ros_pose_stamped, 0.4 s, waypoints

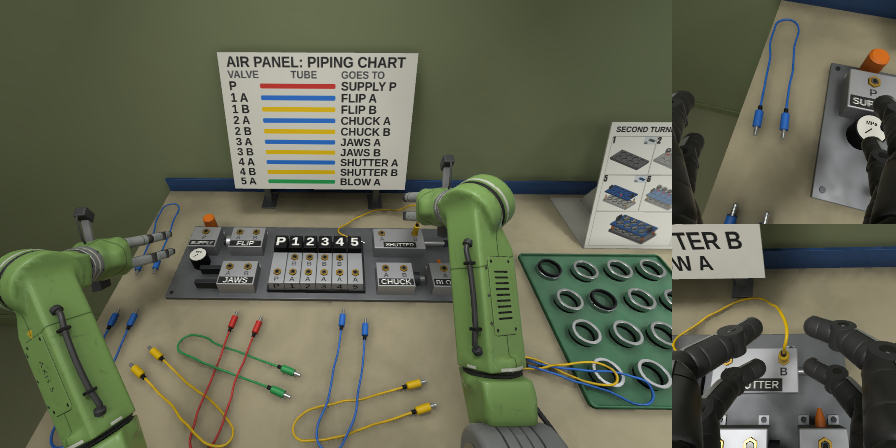R 628 -192 157, 74 0 -67, 0 -100 0, 30, tips 19 -23 146, 18 23 147, -18 23 147, -18 -23 147. L 540 420 120, 75 15 -64, 20 -98 0, 126, tips 18 74 147, 18 -74 147, -18 -74 147, -18 74 147. Base. Head 0 46. Camera 113 1 632, 70 0 -72, 0 -100 0
right_pose: {position: {x: 0.6277, y: -0.1916, z: 0.1572}, orientation: {x: 0.914, y: 0.001, z: 0.406, w: 0.001}}
right_gripper: {position: 0.0296}
right_thumb: {thumb_x: 0.0186, thumb_y: -0.0229, thumb_z: 0.1465}
right_index: {index_x: 0.0184, index_y: 0.0227, index_z: 0.1466}
right_middle: {middle_x: -0.0184, middle_y: 0.0231, middle_z: 0.1466}
right_ring: {ring_x: -0.0184, ring_y: -0.0232, ring_z: 0.1467}
left_pose: {position: {x: 0.5401, y: 0.4198, z: 0.1201}, orientation: {x: -0.902, y: -0.090, z: -0.420, w: 0.043}}
left_gripper: {position: 0.1261}
left_thumb: {thumb_x: 0.0184, thumb_y: 0.0739, thumb_z: 0.1466}
left_index: {index_x: 0.0184, index_y: -0.0740, index_z: 0.1466}
left_middle: {middle_x: -0.0184, middle_y: -0.0740, middle_z: 0.1466}
left_ring: {ring_x: -0.0184, ring_y: 0.0740, ring_z: 0.1466}
base: {forward: 0.0000, left: 0.0000, turn_left: 0.000}
head: {pan: 0.000, tilt: 0.798}

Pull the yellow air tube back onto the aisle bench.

right_pose: {position: {x: 0.6784, y: -0.1935, z: 0.1206}, orientation: {x: 0.946, y: 0.001, z: 0.324, w: 0.001}}
right_index: {index_x: 0.0184, index_y: 0.0228, index_z: 0.1465}
right_middle: {middle_x: -0.0184, middle_y: 0.0225, middle_z: 0.1466}
right_ring: {ring_x: -0.0184, ring_y: -0.0233, ring_z: 0.1466}
left_pose: {position: {x: 0.5399, y: 0.4198, z: 0.1202}, orientation: {x: -0.902, y: -0.090, z: -0.419, w: 0.044}}
left_thumb: {thumb_x: 0.0184, thumb_y: 0.0740, thumb_z: 0.1466}
left_index: {index_x: 0.0184, index_y: -0.0741, index_z: 0.1465}
left_middle: {middle_x: -0.0184, middle_y: -0.0741, middle_z: 0.1465}
left_ring: {ring_x: -0.0184, ring_y: 0.0741, ring_z: 0.1465}
base: {forward: 0.0000, left: 0.0002, turn_left: 0.000}
